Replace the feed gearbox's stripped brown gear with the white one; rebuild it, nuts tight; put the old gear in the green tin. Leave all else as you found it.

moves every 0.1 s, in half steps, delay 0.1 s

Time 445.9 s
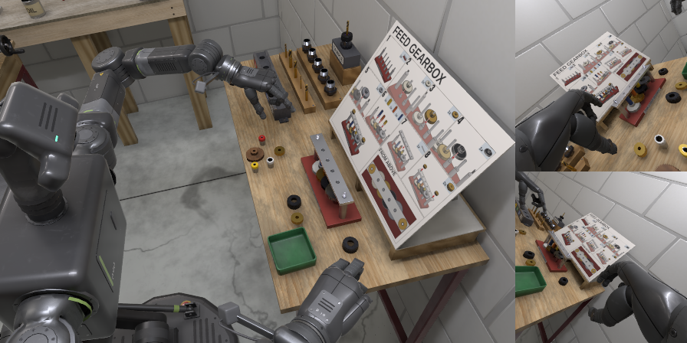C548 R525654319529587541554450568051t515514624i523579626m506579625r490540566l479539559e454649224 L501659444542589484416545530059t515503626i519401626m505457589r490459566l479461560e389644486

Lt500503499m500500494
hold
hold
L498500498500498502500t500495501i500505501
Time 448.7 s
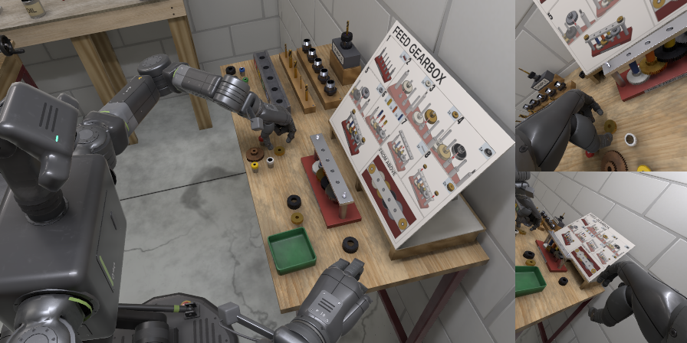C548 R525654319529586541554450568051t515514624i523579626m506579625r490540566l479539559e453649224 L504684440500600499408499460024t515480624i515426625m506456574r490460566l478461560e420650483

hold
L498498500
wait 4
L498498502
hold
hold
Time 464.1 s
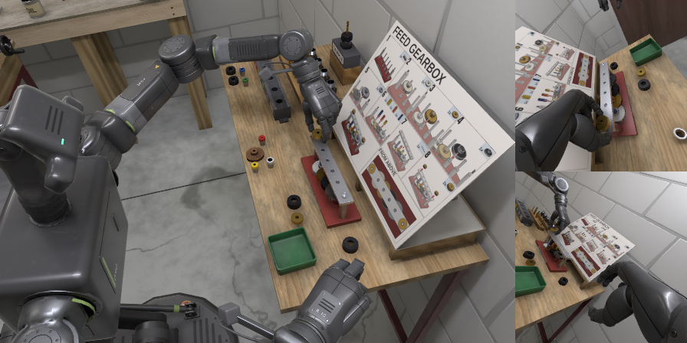C548 R525654319529586541554450568051t515514624i523579626m506579625r490540566l479539559e454650224 L526667428498600501442498582022t515479625i515427626m506457568r490460560l478460555e442631470

L498498500500414498500m500500502r500500504l501500502e459468517
L498496498500412498500m500500502r500499503
L496496498498412500500m500500502r500500502l500500502
L498496500498412500500r500500502l500500502
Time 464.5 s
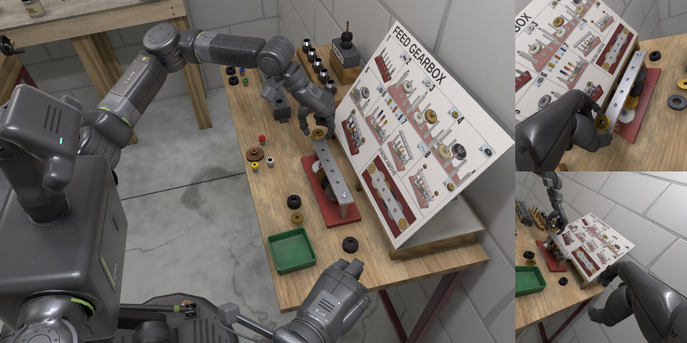C548 R525654319529586541554450568051t515514624i523579626m506579625r490540566l479539559e454650224 L527667429499600500405499532023t515479625i515427626m506457572r490460564l479461557e434625474

L500498498500408500500
L500498498502404500500e529454462
L500496498502402500500e542454448
L500494500500402500500e551460440
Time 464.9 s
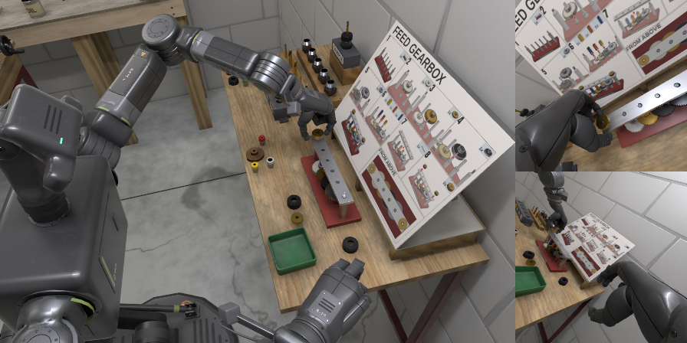C548 R525654319529586541554450568051t515514624i523579626m506579625r490540566l479539559e454650224 L528667429499600499406499465023t515479625i515427626m506457574r490460566l479461559e437617469

L500496500500402500500e557468431
L498498500502402500500e560476425
L498500498500404502500e560488425
L498496498500408502500e556496425
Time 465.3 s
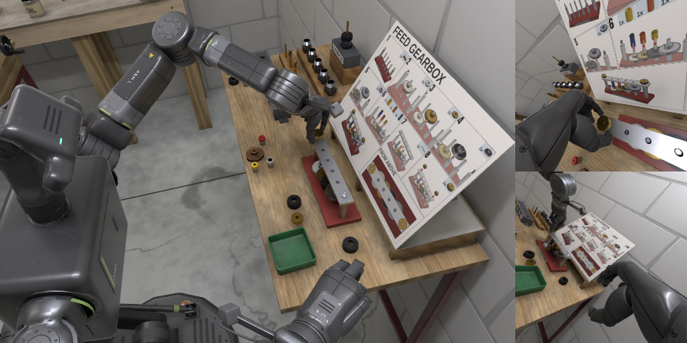C548 R525654319529587541554450568051t515514624i523579626m506579625r490540566l479539559e454650224 L529667431501600499452500412023t515479625i515427626m506457574r490460566l479461559e448610456

L496498498500422502500e549506436
L498500498500436502500e538510449
L498496498500454500500
L496498500500470500500
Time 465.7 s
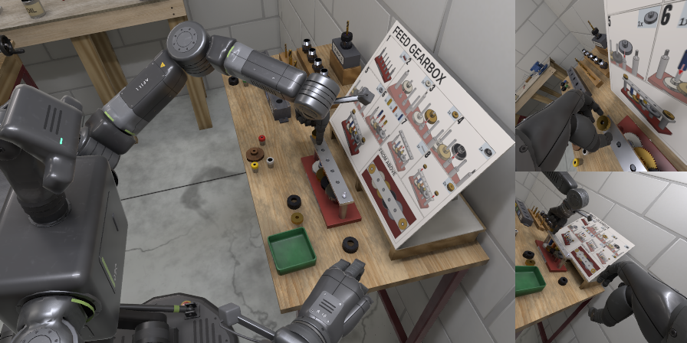C548 R525654319530586541554450568051t515514624i523579626m506579625r490540566l479539559e454650224 L529667431501600499504499400023t515479625i515427626m506457574r490460566l479461559e458610444

L496498502500484500500
hold
L498500500
hold
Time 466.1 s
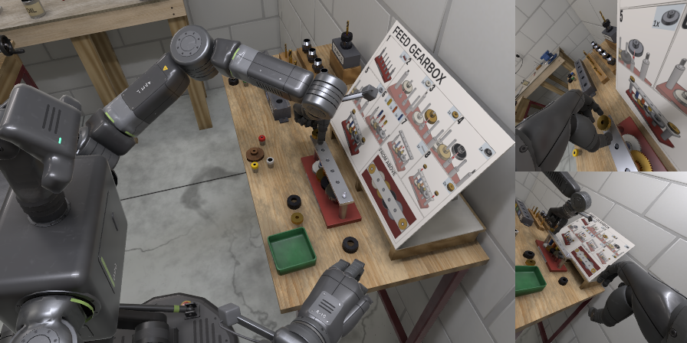C548 R525654319529586541554450568051t515514624i523579626m506579625r490540566l479539559e454650224 L528667432501600500514499401023t515479625i515427626m506457574r490460566l479461559e460611441

hold
Lt500499500i500503500
L498496502t500494500i500507500
Li500507500
L498498502500502500500t500495500i500508500
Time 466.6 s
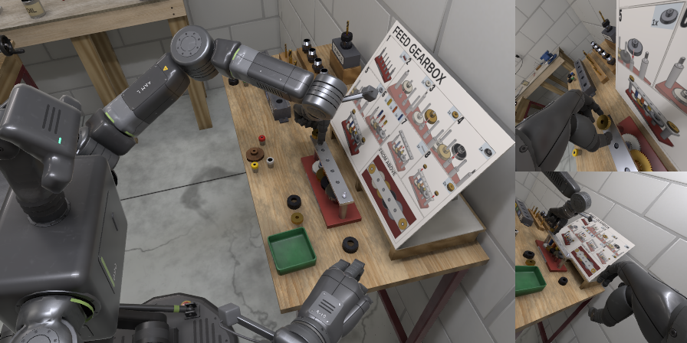C548 R525654319529586541554450568051t515514624i523579626m506579625r490540566l479539559e454650224 L528667432501600499514499401021t515479625i515428626m506457574r490460566l479461559e460611441

L498498502500504500500t500495500i500503499
L498498500500506500500t500495500
L498500500500512500500t500496499i501509498
L498500500500526500500t500492498i502515497m500500498r500499498l500500498
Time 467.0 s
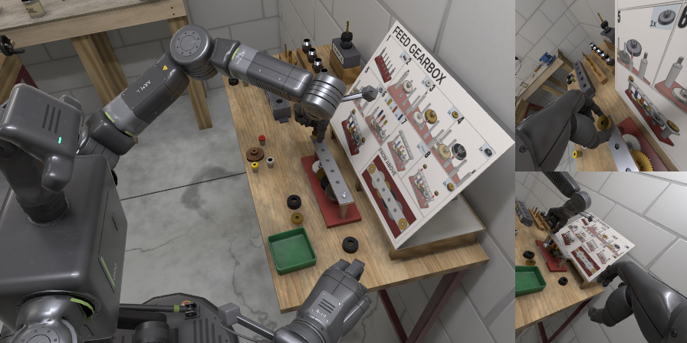C548 R525654319529586541554450568051t515514624i523579626m506579625r490540566l479539559e454650224 L528667432501600500511499401013t515473625i515432626m506457574r490460566l479461559e460611441

L496498502498540500500t501487496i503520495m500500497r500500497
L496498500498556500500m500500497r500500497l501500497
L498500500500568500500m500500497r500500497e462492547
L498500500500578500500t500486496m500500497r500500497l501499498e456496554
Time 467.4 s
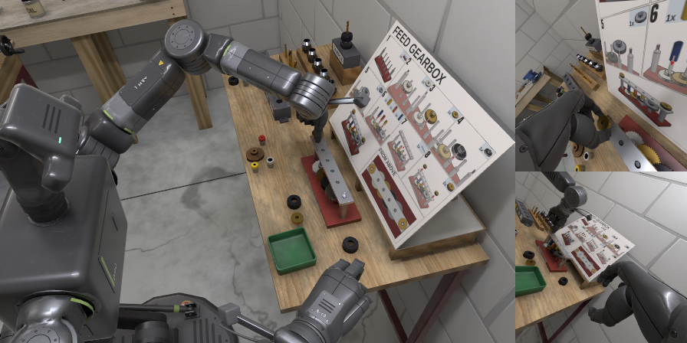C548 R525654319529586541554450568051t515514624i523579626m506579625r490540566l479539559e454650224 L529667431500600499483499401012t516472625i515434626m506457571r490460563l479461557e455610448

L496500500500586500500m500500497r500500497l500500498e451508564
L496498500498588500500e447518568
L496498500498588500500m500500497r500499497l500500498e449524564
L496500500498590498500e451532560
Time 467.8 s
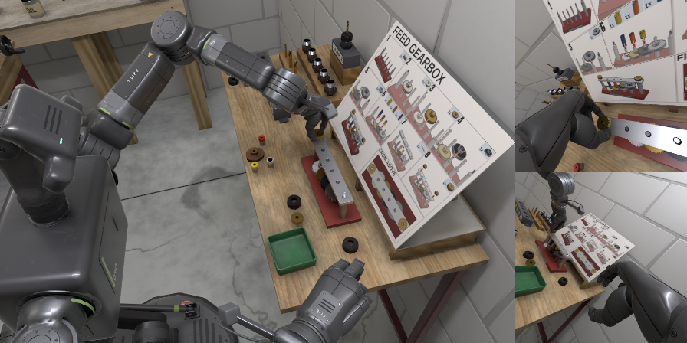C548 R525654319530586541554450568051t515514624i523579626m506579625r490540566l479539559e454650224 L529667430499600499430499429012t516472624i515434626m506457567r490460560l479460554e445611460

L496500500498588498500m500500497r500499498l500499498e456536552
L496498500500588500500e463538543
L496498500500588500500t500487496m500499498r499499498l500499499e476538532
L496500500498588500500e488538523
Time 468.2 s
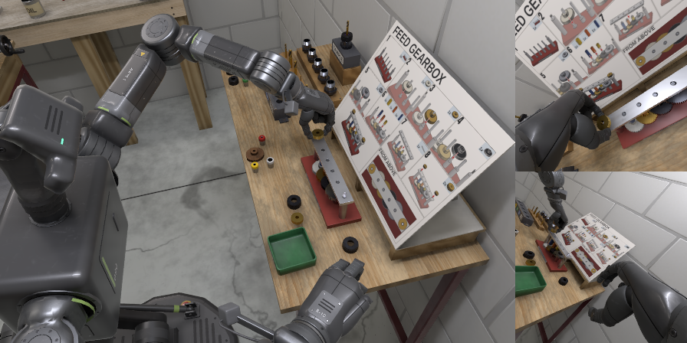C548 R525654319529586541554450568051t515514624i523579626m506579625r490540566l479539559e454650224 L528667429499600500401499487011t516472624i515434626m507457564r490459557l479459552e435618470

L496500500498588500500
L498500500498588500500
L498500500498588502500
L498500500498584502500
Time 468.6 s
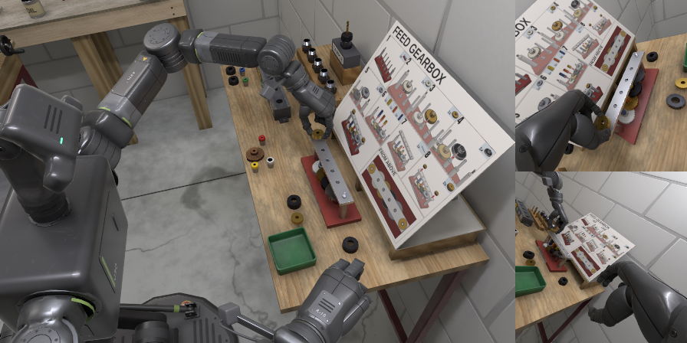C548 R525654319530586541554450568051t515514624i523579626m506579625r490540566l479539559e454650224 L527667428499600501410499543012t515472624i515434626m507456563r490458556l478459551e435626474

L496500500500576500500
L496500500500562500500e540510473
L498500502500548500500e534502473
L498500502500532500500
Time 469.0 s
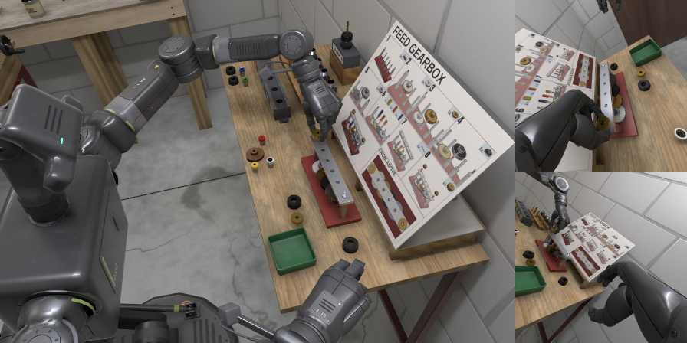C548 R525654319529587541554450568051t515514624i523579626m506579625r490540566l479539559e454650224 L526667428499600500449499586012t515472624i515435626m507456563r490458556l478459551e443631469

L498500502500520500500
L498500502500510500500
hold
hold
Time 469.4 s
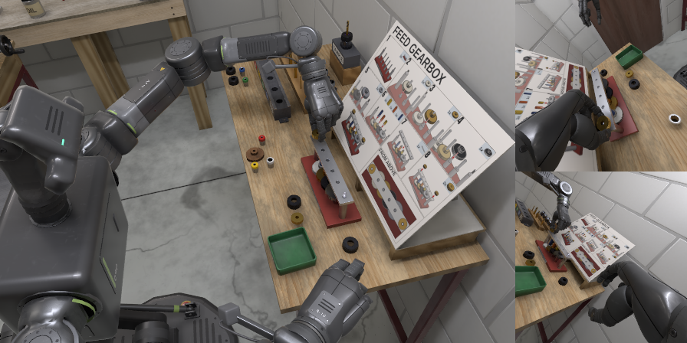C548 R525654319530586541554450568051t515514624i523579626m506579625r490540566l479539559e454650224 L525667429499600500469500595012t515472624i515435626m507456563r490458556l478459551e447632467

Lt501489497i502513496r500499500
L496498502502498500500t500496499i500504499
Lt500501500i500499500r500501500
L498500500500496500500t500501500i500499500r500501500
L498500500500492500500t500502500i500499500
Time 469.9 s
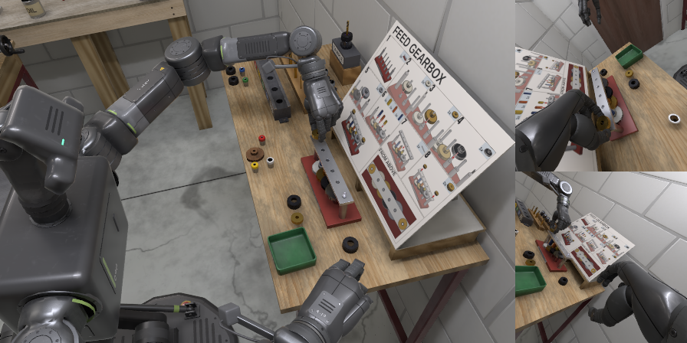C548 R525654319529586541554450568051t515514624i523579626m506579625r490540566l479539559e454650224 L525667429499600501468499595014t515473624i515433626m507456563r490458556l478459551e447631467

L498498500500486500500t500503500i500498500
L496496500500470500500t500506500i500494499m500500502r500500501l500501501
L496496500500452500500i500494499m500501506r500501502l500501504
L498496502500434500500t500502500i500496499m500502507r500501506l500501503e456482528
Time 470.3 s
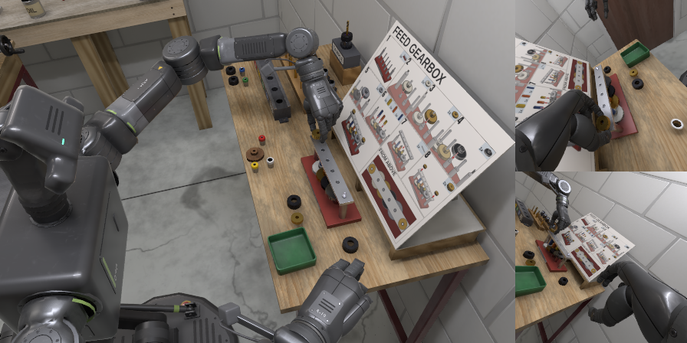C548 R525654319529586541554450568051t515514624i523579626m506579625r490540566l479539559e454650224 L525667429499600501456499590019t515477624i515430626m507456563r490459557l478459552e444631469

L498496500500422498500i500499500m500501507r500501504l501501506e456474524
L498496498500414498500i500501500m500499505l501501504e459470517
L496498496500412500500r500500502l501500503e472464506
L498500498500412500500m500499502r500500502l500500502e488462495
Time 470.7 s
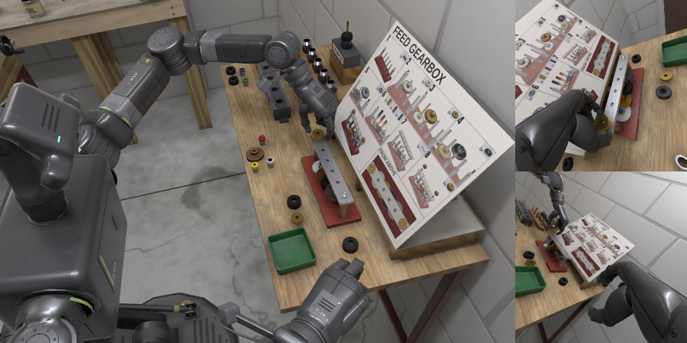C548 R525654319530586541554450568051t515514624i523579626m506579625r490540566l479539559e453649224 L526667429499600500416499554022t515479624i515426625m507457572r490460562l479461558e435626474

L500496498500412498500r500500502e501458484
L498498498500410500500r500500502e516458473
L500496500500404500500r500500502e531458461
L500496500500402500500e542458448
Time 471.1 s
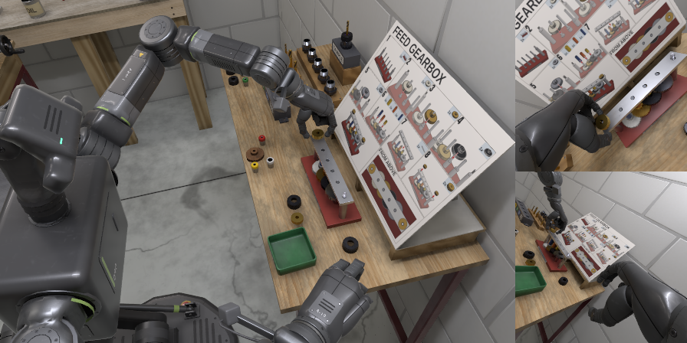C548 R525654319529587541554450568051t515514624i523579626m506579625r490540566l479539559e454650224 L527668429499600499400499500023t515479624i515427625m507456574r490460564l478461560e435618471

L500496498500402500500r500500501e551462438
L500498500500402500500e559470429
L500496500502402500500e560476425
L498498500500404502500e560488423
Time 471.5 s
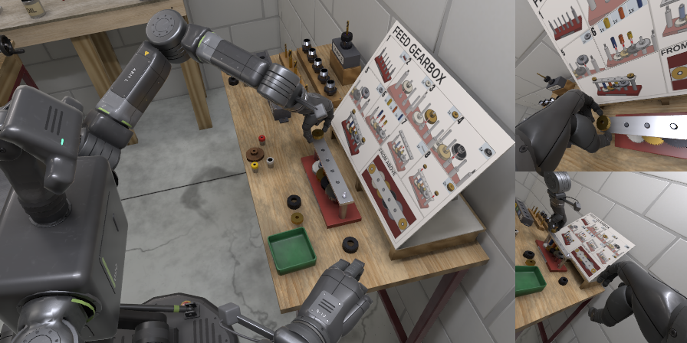C548 R525654319529586541554450568051t515514624i523579626m506579625r490540566l479539559e454650224 L529667430500600498430499429023t515479624i515427625m507456574r490460566l478461560e444610459

L498498498500408502500e558498425
L498500498500420502500e549508436
L498498498500436500500e538510449
L496502500500454502500e527512464
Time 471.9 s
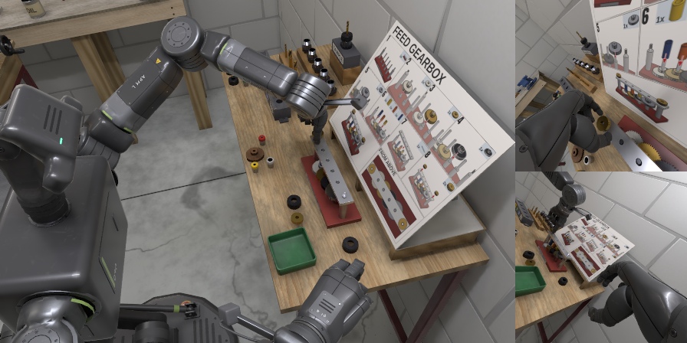C548 R525654319530586541554450568051t515514624i523579626m506579625r490540566l479539559e454650224 L529667431501600499489499401023t515479624i515427625m507456574r490460566l478461560e456608445

L498496500500470500500
L496498502500484500500
hold
hold
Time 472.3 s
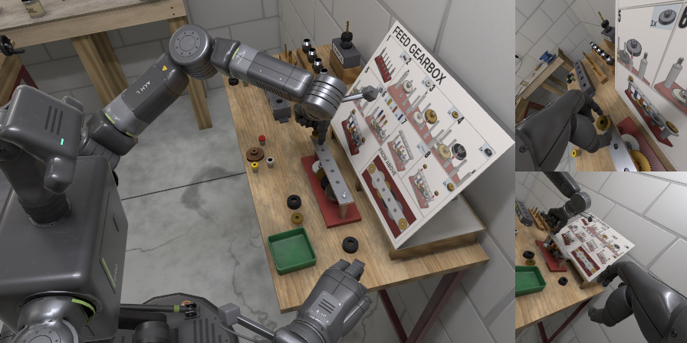C548 R525654319530586541554450568051t515514624i523579626m506579625r490540566l479539559e454650224 L529667432501600499513499401023t515479624i515427625m507456574r490460566l478461560e460610440

hold
L498498500
Lt500497500i500503500
Lt500496500i500505500
Lt500496500
L498498502500502500500t500496500i500505500
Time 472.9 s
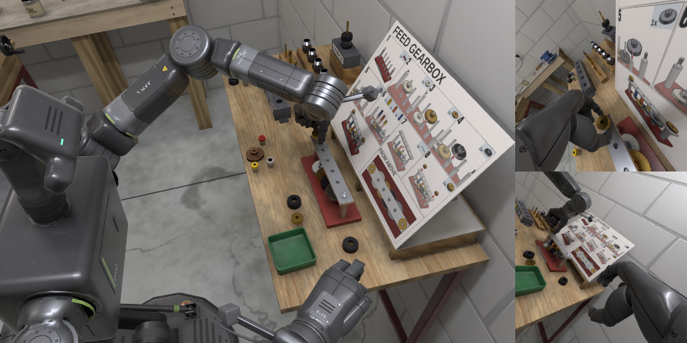C548 R525654319529586541554450568051t515514624i523579626m506579625r490540566l479539559e454650224 L528667432501600499514499401019t515477624i515429625m507456574r490460566l478461560e460610440

L498498502500504500500t500497500i501500500
L498498502500508500500t500497500i500499500
L498498500500514500500t500501500i500502500
L498498502500526500500t501495499i501508499m500500499r500500499l500500499
